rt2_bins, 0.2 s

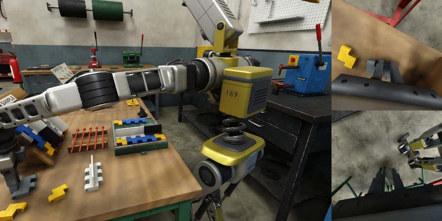R 291 -215 153, 0 0 -100, -91 41 0, 28. L 197 731 14, 0 0 -100, 99 -14 0, 19. Base. Camera -410 651 412, 74 -58 -34, -61 -79 2

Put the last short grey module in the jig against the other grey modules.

0 128 128 128 128 128 128 191 128 128 141 128 128 128 255 128 128 128
